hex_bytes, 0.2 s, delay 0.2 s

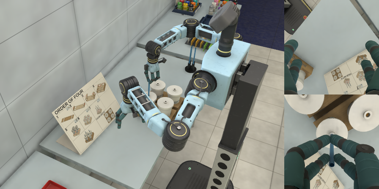R 64 1052 1331, 0 100 0, 51 0 -86, 0, tips 18 -8 131, 19 5 131, -19 11 131, -19 -10 131. L -51 990 937, 0 100 0, -95 0 -32, 105, tips 18 60 131, 19 -60 131, -19 -60 131, -19 61 131. Base. Camera 1325, 0 66 75, 100 0 0

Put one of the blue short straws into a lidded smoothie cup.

80080487E800800800FFF80080080080080080080080080080080080080080080080080080010B800800800800800800800800800800800800800800800
